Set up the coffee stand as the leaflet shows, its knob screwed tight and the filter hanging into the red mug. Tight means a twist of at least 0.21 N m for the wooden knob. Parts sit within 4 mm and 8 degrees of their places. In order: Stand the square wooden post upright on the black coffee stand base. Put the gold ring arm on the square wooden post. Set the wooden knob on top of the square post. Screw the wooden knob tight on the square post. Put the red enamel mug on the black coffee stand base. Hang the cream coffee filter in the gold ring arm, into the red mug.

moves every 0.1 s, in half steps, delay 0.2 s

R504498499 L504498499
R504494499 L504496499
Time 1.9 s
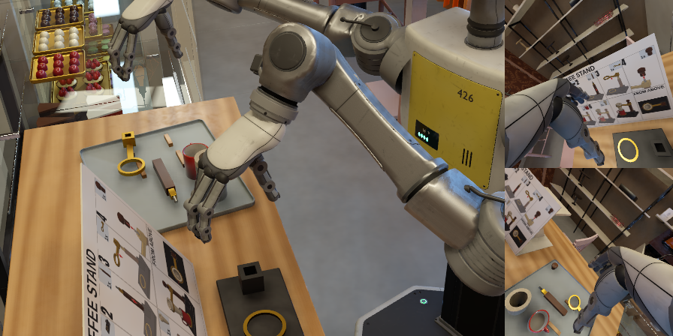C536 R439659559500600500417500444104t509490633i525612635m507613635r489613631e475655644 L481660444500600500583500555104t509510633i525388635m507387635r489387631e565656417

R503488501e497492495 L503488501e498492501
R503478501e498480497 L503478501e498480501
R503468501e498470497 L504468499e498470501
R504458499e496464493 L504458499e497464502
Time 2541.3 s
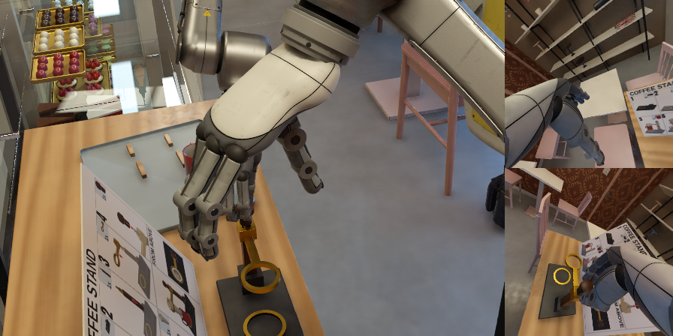C536 R483680471500600500473500404022t515531634i525569635m507569635r489544566e485583568 L491603375500600500583500556104t509510633i525388635m507387635r489387631e575600347

Rt500500499
Rt500500499i500502500m500502500
Rt500500499i500502500
Rt500499500m500502500
Rt499496501i500505500m500505500
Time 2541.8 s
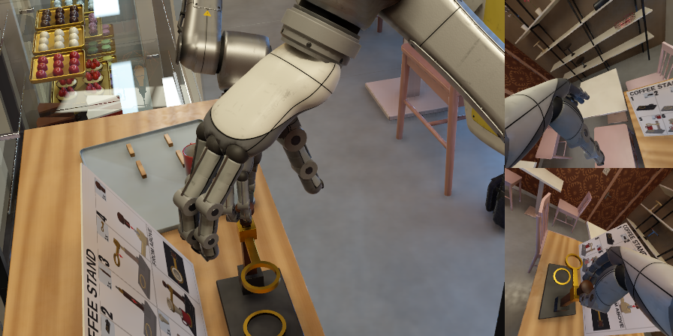C536 R483680471500600500473500404026t515529634i525571635m507571635r489544567e485583568 L491603375500600500583500556104t509510633i525388635m507387635r489387631e575600347

Rt499495501r500500502
Rt499497500r500500503
Rr500500503
hold
Rr500500501
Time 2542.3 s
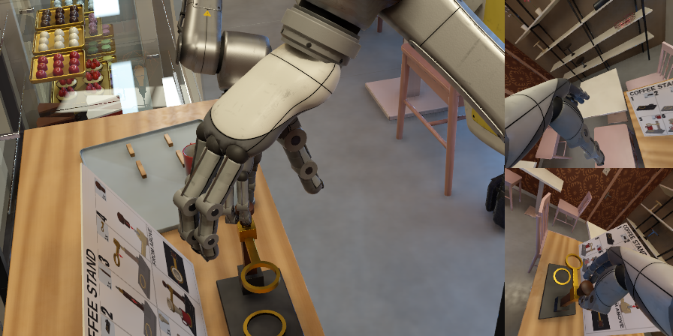C536 R483680471500600500473500404036t514525634i525576635m507576636r489544570e485583568 L491603374500600500583500556104t509510633i525388635m507387635r489387631e575600347

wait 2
Rt500503500i500496500m500496500
Rt501504500i500495500m500495500
Ri500495500m500495500
Rt500503501i500495500m500495500
Rt500503501i500497500
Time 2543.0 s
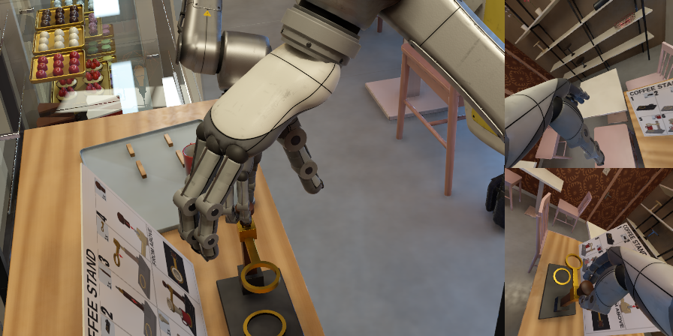C536 R483680471500600500473500404030t515527634i525573635m507573636r489544571e485583568 L491603374500600500583500556104t509510633i525388635m507387635r489387631e575600347

Rt501504500m500499500
Rt501508498i500496499m500496498r500500499
Rt501515496i499493498m500492497r500500497
Rt501514496m500492497
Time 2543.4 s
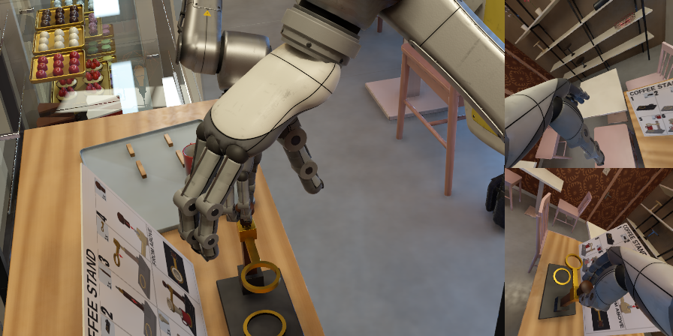C536 R483680471500600500473500404023t515530634i526569636m507570635r489544570e485583568 L491603375500600500583500556104t509510633i525388635m507387635r489387631e575600347

Rt501514496i499492498m500492497r500500497
Rt501512497i499493498m500493498r500500497
Rt500506499i499497499m500496499r500500499
Rt500501500i500501500m499500500r500500502
Rt500499500m500501500r500500502
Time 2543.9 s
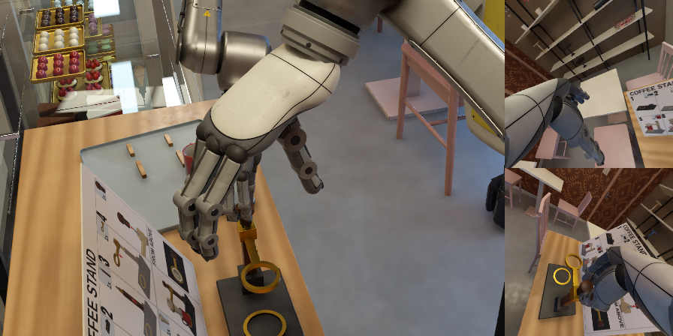C536 R483680471500600500473500404022t515530634i526568635m507569635r489544566e485583568 L491603374500600500583500556104t509510633i525388635m507387635r489387631e575600347

Ri500501500
Rt500499500i500501500m500501500
Ri500502500m500502500
Rt499496500i500505500m500506500
Rt499495500i500506500r500500502
Rt499496500
Rt500499500r500500502
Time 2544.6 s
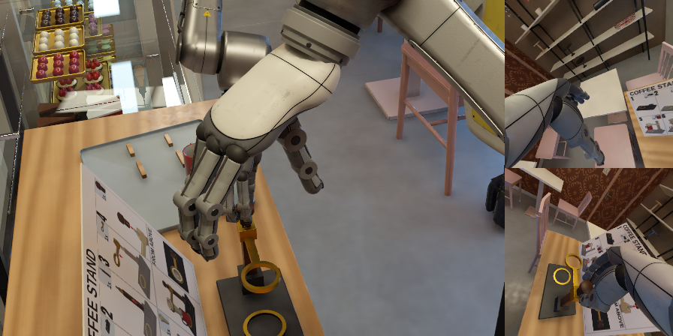C536 R483680471500600500473500404031t515527635i526573635m507574636r489544568e485583568 L491603374500600500583500556104t509510633i525388635m507387635r489387631e575600347

hold
Rr500500501
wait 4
Rt501505500i500496500m500496500
Rt501506500i500495500m500494500
Rt501506500i500495500
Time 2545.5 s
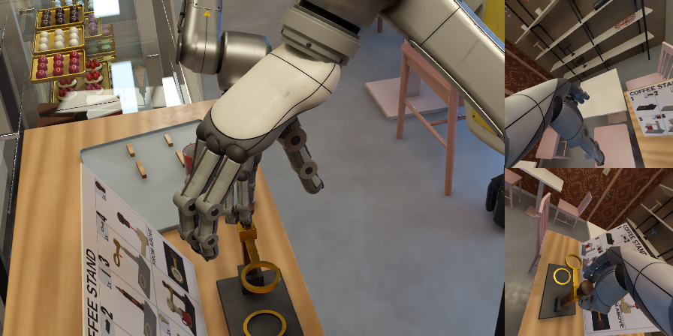C536 R483680471500600500473500404036t514524635i526577635m507577636r489544571e485583568 L491603374500600500583500556104t509510633i525388635m507387635r489387631e575600347

Rt500502500m500498500
Rt500506498i499498499m500498498
Rt501515496i499494498m500494497r500500497
Rt501515495
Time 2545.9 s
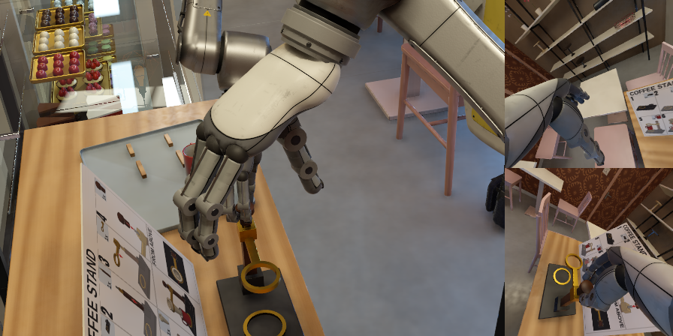C536 R483680471500600500473500404025t515530634i525571635m507571635r489544571e485583568 L491603375500600500583500556104t509510633i525388635m507387635r489387631e575600347

Rt501515496i499494499m500493498r500500497
Rt501515496r500500497
Rt501516495i499492498m500492497r500500497
Rt501517495m499491497r500500497
Rt501517495m499492497r500501497
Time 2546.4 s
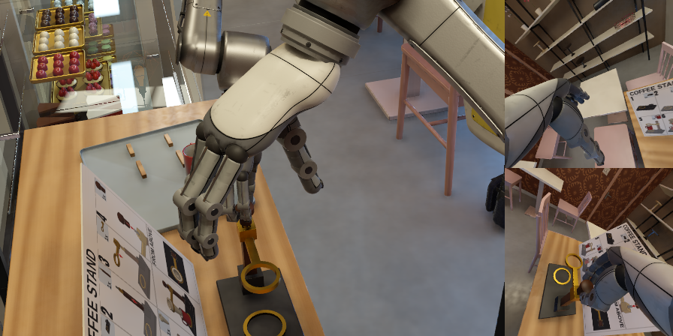C536 R483680471500600500473500404022t515532634i525570635m507570635r489544567e485583568 L491603375500600500583500556104t509510633i525388635m507387635r489387631e575600347

Rt501517495r500501497
Rt500509498i499496499m500496499r500500499
Rt500500499i500500501m501500500r500499502
Rt500499500i500501500m501501500
